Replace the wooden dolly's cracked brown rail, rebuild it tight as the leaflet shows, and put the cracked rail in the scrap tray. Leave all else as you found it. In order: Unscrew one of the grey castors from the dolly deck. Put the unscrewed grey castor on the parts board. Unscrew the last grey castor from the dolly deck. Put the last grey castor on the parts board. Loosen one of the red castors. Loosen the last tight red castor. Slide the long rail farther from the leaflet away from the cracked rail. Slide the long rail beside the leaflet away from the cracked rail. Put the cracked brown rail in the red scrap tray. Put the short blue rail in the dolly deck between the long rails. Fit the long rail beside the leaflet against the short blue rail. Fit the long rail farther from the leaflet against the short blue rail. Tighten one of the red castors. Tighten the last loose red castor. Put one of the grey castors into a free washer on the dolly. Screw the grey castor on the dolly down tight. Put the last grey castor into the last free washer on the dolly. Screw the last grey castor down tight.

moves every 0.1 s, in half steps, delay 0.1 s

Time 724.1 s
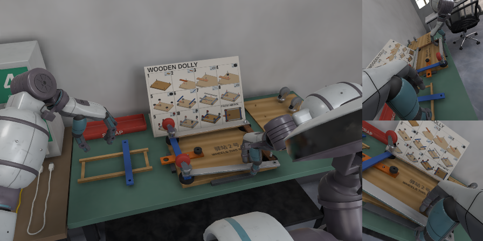C535 R556682439497600500485500599042t521527653i530589655m506589655e672602436 L431642424500600500418500443050t521477653i530407655m506407654e402642316

R500486500
R500482500
R500482500
R500484500
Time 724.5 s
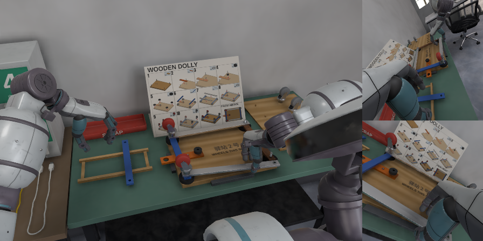C535 R556680439497600500485500599042t521527653i530589655m506589655e672601436 L431642424500600500418500443050t521477653i530407655m506407654e402642316

R500484500
R502490501
hold
R500500500
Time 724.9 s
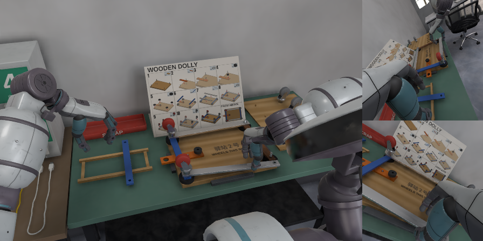C535 R556677439497600500485500599042t521527653i530589655m506589655e673600435 L431642424500600500418500443050t521477653i530407655m506407654e402642316

hold
R499496502
R495476509501498498500e499478496
R492456520502496494500
R484456537502494494500
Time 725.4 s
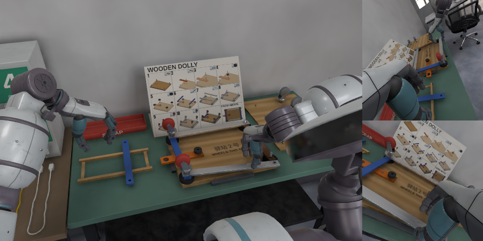C535 R555674441498600500484500599042t521527653i530589655m506589655e673598435 L431642424500600500418500443050t521477653i530407655m506407654e402642317

R478468550501494498500e496484499
R478484558
R477490562500496500500
R477494562e489500507
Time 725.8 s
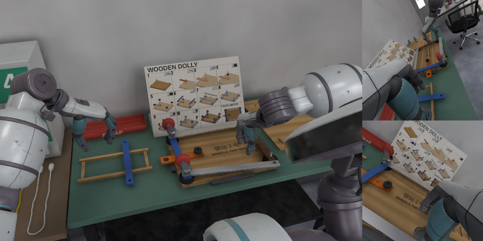C535 R551668452500600500480500598042t521527653i530589655m506589655e670595435 L431642424500600500418500443050t521477653i530407655m506407654e401643317

R477496562
R475496561501498503500
R474500563501496503500e481506509
R474498563
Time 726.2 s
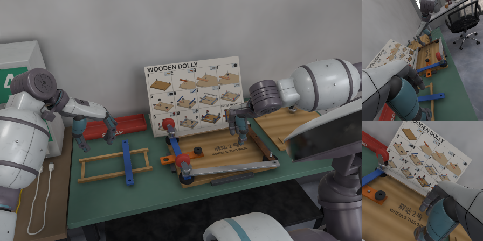C535 R546667463500600500479500598042t521527653i530589655m506589655e668595437 L431642424500600500418500443050t521477653i530407655m506407654e402642317

R472498563502498501500
R473496561502498501500e474502511
R475498559500498500500
R475500559502498501500
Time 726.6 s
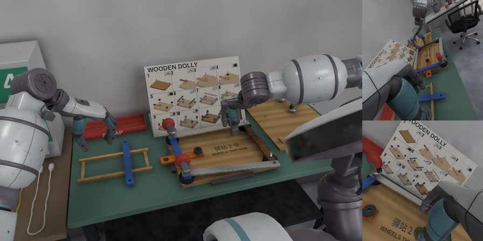C535 R541667476500600500477500597042t521527653i530589655m506589655e662596439 L431642424500600500418500443050t521477653i530407655m506407654e402643317

R475504561502496501500e474506511
R478504564
R479506561
R485524550
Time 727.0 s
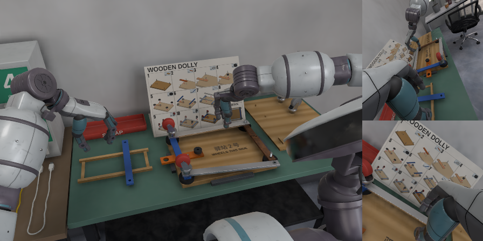C535 R535668491501600500475501597042t521527653i530589655m506589655e655598442 L431642424500600500418500443050t521477653i530407655m506407654e402642317

R490536539
R495528522e494512505
hold
R500498500
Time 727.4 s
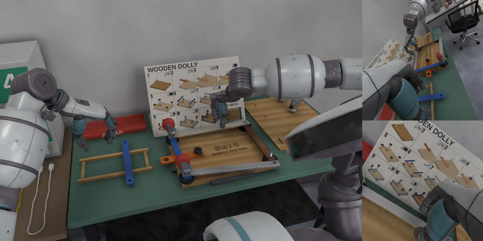C535 R534673496500600500475500597042t521527653i530589655m506589655e653600443 L431642425500600500418500443050t521477653i530407655m506407654e402641316

hold
R500502500
R499510502
R498520499
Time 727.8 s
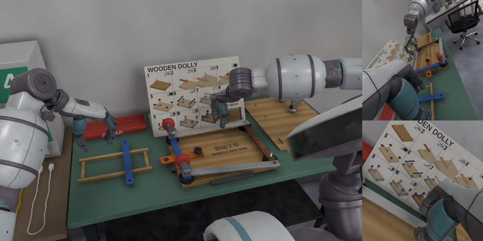C535 R534673496500600500475500597042t521527653i530589655m506589655e653601443 L431642424500600500418500443050t521477653i530407655m506407654e402642316

R498526499
R497528501
R499528504
R499524502
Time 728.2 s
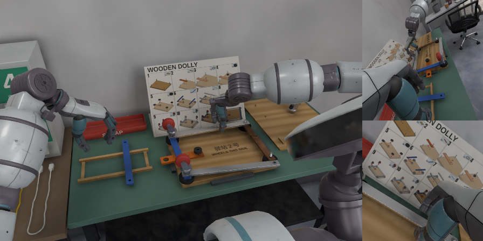C535 R534678496500600500475500597042t521527653i530589655m506589655e652603444 L431642424500600500418500443050t521477653i530407655m506407654e402642316

R500514500
hold
hold
hold
Rt500503501i500496500m500496500
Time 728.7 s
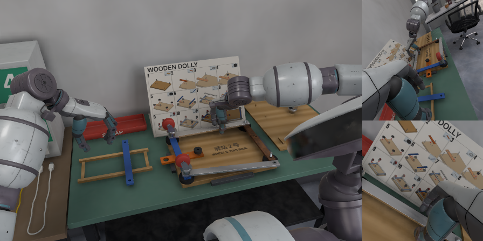C535 R534681496500600500475500597042t521527653i530589655m506589655e652605444 L431642424500600500418500443050t521477653i530407655m506407654e402642316

Rt500505501i500494500m500495500
Rt500505500m500495500
Rt500506500i500494500m500495500
Rt500505500i500494500m500495500
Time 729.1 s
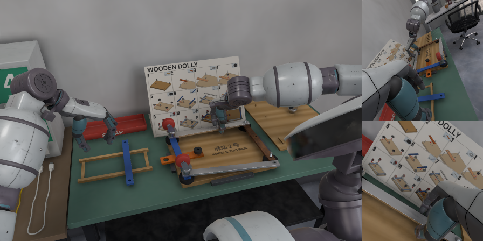C535 R534681496500600500475500597032t522531653i530583655m506584655e652605444 L431642424500600500418500443050t521477653i530407655m506407654e402642316

Rt500504500i500494500m500495500
Rt500505500i500494500m500495500
Rt500505500i500499500m500495500
Rt500501499i500498499m500499499
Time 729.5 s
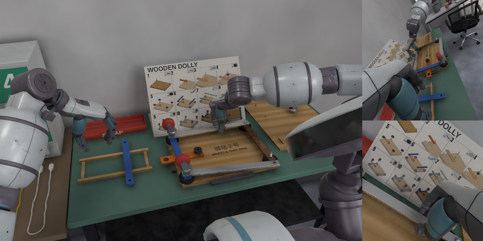C535 R534681496500600500475500597022t522535654i530578655m506579655e652605444 L431642424500600500418500443050t521477653i530407655m506407654e402642316

Rt501511497i500492497m500497498
R500502500t502521493i500484495m500494497
Rt503528490i500481493m500491496
hold
Ri499481494
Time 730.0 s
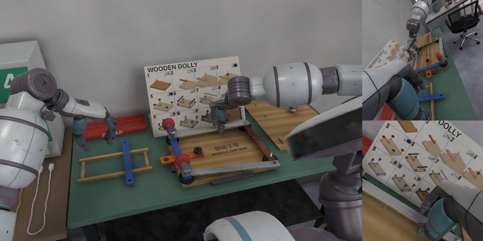C535 R534681496500600500475500597019t522538653i530577654m506578654e652605444 L431642424500600500418500443050t521477653i530407655m506407654e402642316

hold
hold
R500498500
hold
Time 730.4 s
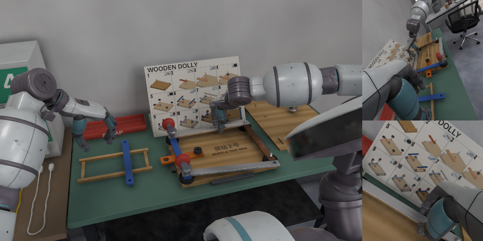C535 R534681496500600500475500597019t522538653i529577655m505578654e652605444 L431642424500600500418500443050t521477653i530407655m506407654e402642316

R498496499501500498500
R498494499e492486500
R497494501501500496500 Le500500500
R499494502
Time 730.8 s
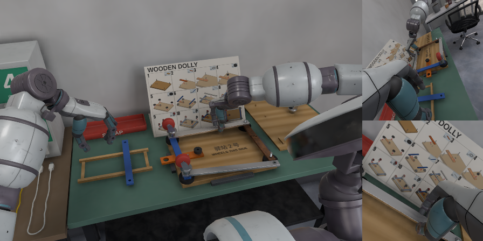C535 R533680496501600501475500597019t522538653i529577655m505578654e651603444 L431642425500600500418500443050t521477653i530407655m506407654e402641316

R501498498
R499490502501500498500
R498492499501500496500
hold
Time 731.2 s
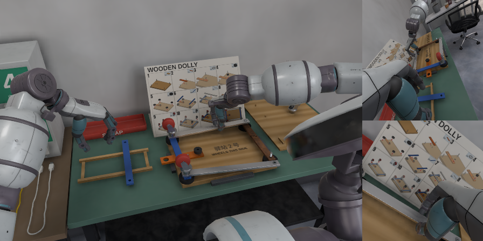C535 R533679496502600501475500597019t522538653i529577655m505578654e651604444 L431642425500600500418500443050t521477653i530407655m506407654e402642316

R498496499501500496500
R500496500
R498494499
R498494499499500497500
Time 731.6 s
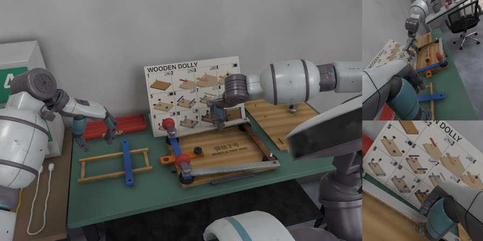C535 R533678496505600502475500597019t522538653i529577655m505578654e649602444 L431642424500600500418500443050t521477653i530407655m506407654e402642316

R500494500501500496500
R500494500501500496500
hold
R500498500
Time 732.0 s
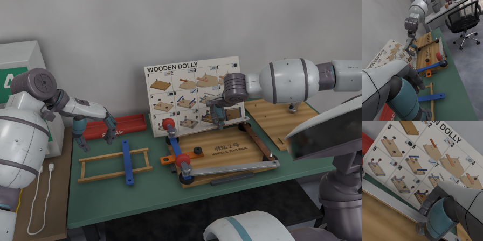C535 R533677496507600502475500597019t522538653i529577655m505578654e648602444 L431642424500600500418500443050t521477653i530407655m506407654e402642316

R500498500501500498500
hold
hold
hold
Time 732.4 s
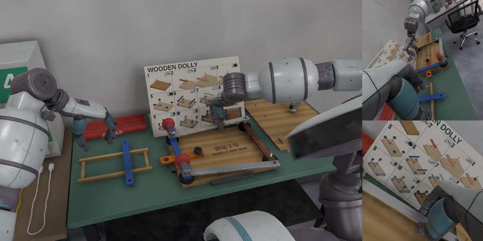C535 R533677496507600502475500597019t522538653i529577655m505578654e648601444 L431642424500600500418500443050t521477653i530407655m506407654e402642316

R500498500
R500496500
R497496501t502526491i500480492m501492497
R499496504501498498500
R498498506501496498500
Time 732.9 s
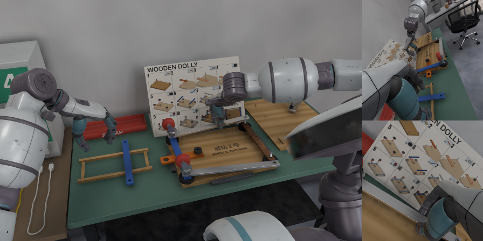C535 R533677497507600502475500597019t522538653i530576655m506578654e648601444 L431642424500600500418500443050t521477653i530407655m506407654e402642316

R498500506500496500500
R498500506500496500500e498496499
R498500508500494500500
R497500510499494502500
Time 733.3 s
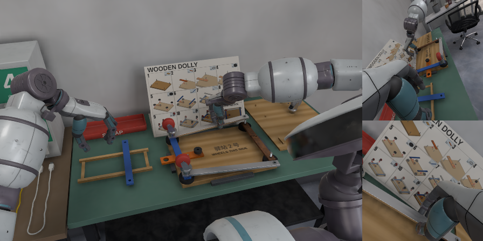C535 R533677498508600503472499596019t522538653i530576655m506578654e647601444 L431642424500600500418500443050t521477653i530407655m506407654e402642316

R497502510497494503500
R498504508499494504500
R500506508499494504500
R500508506499496504500
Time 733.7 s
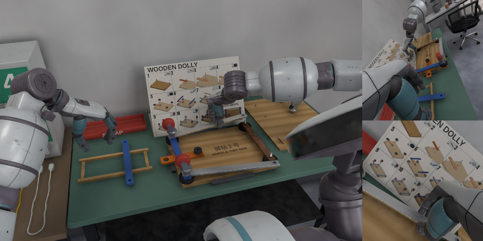C535 R532678500505600502468500595019t522538653i530576655m506578654e649603445 L431642424500600500418500443050t521477653i530407655m506407654e402642316

R500508506498496506500
R501508504498496506500
R501506504
R501506503499498504500
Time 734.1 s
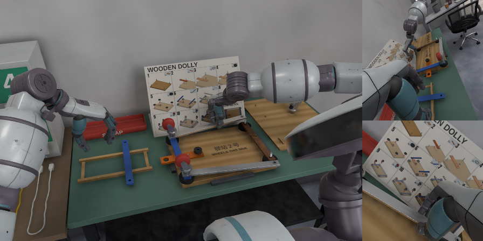C535 R532680501502600501466500594019t522538653i530576655m506578654e650605444 L431642424500600500418500443050t521477653i530407655m506407654e402642316

R500506500
R500504500
R498500499499500502500
hold
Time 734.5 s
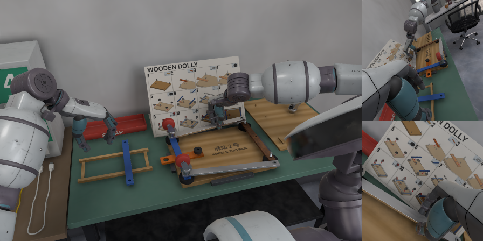C535 R532681501501600500465500594019t522538653i530576655m506578654e651606444 L431642424500600500418500443050t521477653i530407655m506407654e402642316

hold
R502500501
R503502499499500502500
R503504499
R502504501499500502500
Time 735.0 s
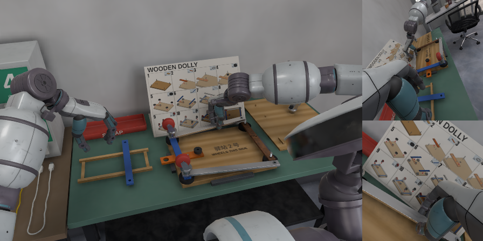C535 R532681501500600500465500594019t522538653i530576655m506578654e652606444 L431642424500600500418500443050t521477653i530407655m506407654e402642316

R502504501499500502500
R500504500499500502500
R500502500499500502500
R500500500499500502500e503496499
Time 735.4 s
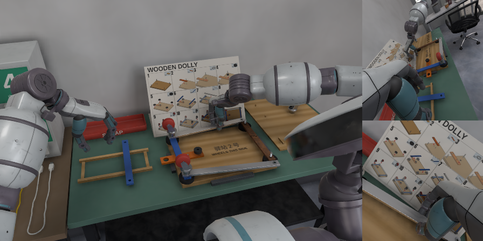C535 R532682501498600500466500594019t522538653i530576655m506578654e652608444 L431642424500600500418500443050t521477653i530407655m506407654e402642316

hold
hold
hold
R500500500
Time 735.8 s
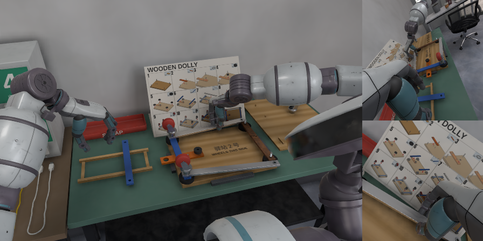C535 R532682501498600499466500594019t522537653i529577655m506578654e652607444 L431642424500600500418500443050t521477653i530407655m506407654e402641316

R500502500t502520494i499485495m500494498
Rt501507498i500495498m500498499
Rt500499500i500501500m500501500
hold
Rt500499500i500501500m500501500
Rm500501500
Rt500498500i500503500m500503500
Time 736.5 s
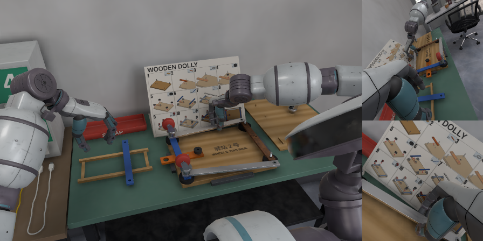C535 R532682501498600499466500594023t521535653i530579655m506579654e652607444 L431642424500600500418500443050t521477653i530407655m506407654e402641316

Rt500494500i500508500m500507500
Rt500491500i500509500m500507500
Rt500495500i500506500
hold
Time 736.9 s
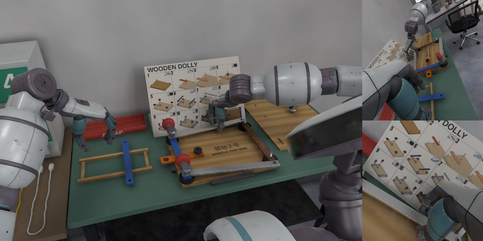C535 R532682501498600499466500594037t521529653i530587655m506586654e652607444 L431642424500600500418500443050t521477653i530407655m506407654e402641316

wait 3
R500498500
R500490500
R501482498
R501478498
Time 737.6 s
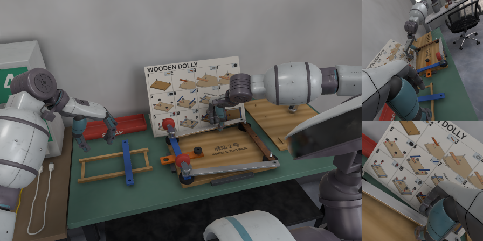C535 R532681501498600499466500594039t521528653i530587655m506587654e653607444 L431642424500600500418500443050t521477653i530407655m506407654e402641316

R499480497
R499480497
R501480498
hold
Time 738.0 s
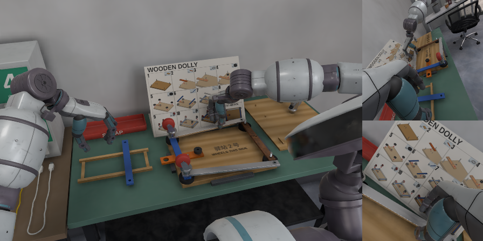C535 R532676501498600499466500594039t521528653i530587655m506587654e653605444 L431642424500600500418500443050t521477653i530407655m506407654e402641316

R500496500
hold
hold
R506470494501496498500e506476494 Lt500499500i500502500m500502500e499500502
R515440486501490496500 Lt500497500m500501500
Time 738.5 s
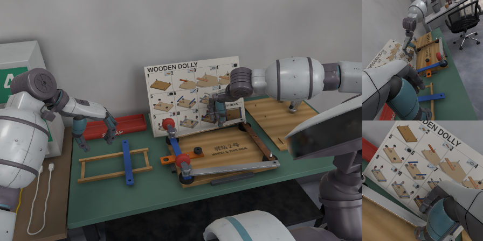C535 R532675500498600499465500594039t521528653i530587655m506587654e653603443 L431642425500600500418500443050t521477653i530407655m506407654e402641316

R534428483501484496500 Lt500493499i500505499m500502499
R552442487501482498500 L506496500t500499500i500501500m500501500
R568454492500480500500e574486471 L532498512500502500500
R572462491498478499500 L561500525500506500500m500500501
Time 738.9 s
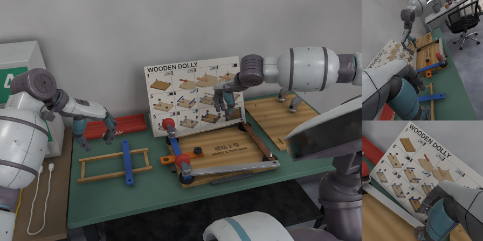C535 R542662497500600501454499589039t521528653i530587655m506587654e665598439 L433642425500600500417500444044t521474653i530409655m506409654e402642317

R576468492498478499500 L575500534500508500500
R576478492498478499500 L575502536500506500500
R577482495499478502500e575510462 L573498535500506500500
R578484493499478502500 L573496533500508500500
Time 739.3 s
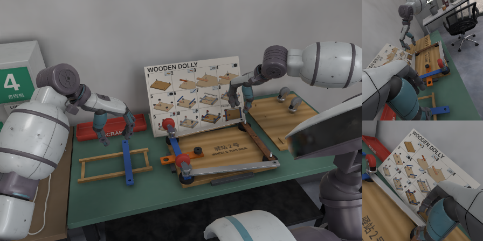C535 R557656495500600501440499580039t521528653i530587655m506587654e680599431 L448642432500600500415500448046t521475653i530409655m506409655e404645329

R581488496498478499500 L575496534500508500500
R580492498498476499500e562514461 L577502535500506500500
R582496500498476499500 L575504534500506500500
R584494501498476499500 L574502531500508500500
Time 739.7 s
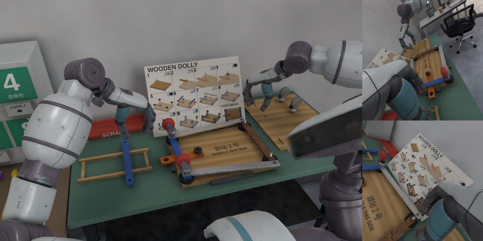C535 R571654495500600501429499571039t521528653i530587655m506587654e691601425 L462642438500600500413500452046t521475653i530409655m506409655e408647339

R584496499498476499500 L572498531500508500500
R584498501498476499500e550522461 L574500531501508498500
R584502501497476501500 L576502532501506498500e525504556
R583502503500476500500 L575504534500506500500
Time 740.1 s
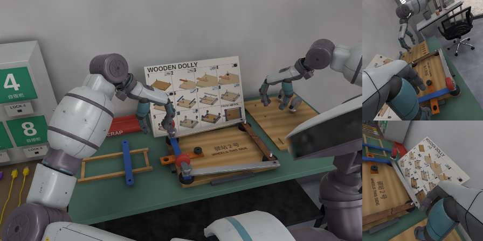C535 R591654495500600500417500556039t521528653i530587655m506587654e705607415 L479642445500600499410500457046t521475653i530409655m506409655e414650354

R582504500500478500500e538516464 L575504534502506501500
R581504502498478499500 L575506534503508499500
R582502500498476499500 L576506532501508498500
R584502501498476499500 L577510530500508500500
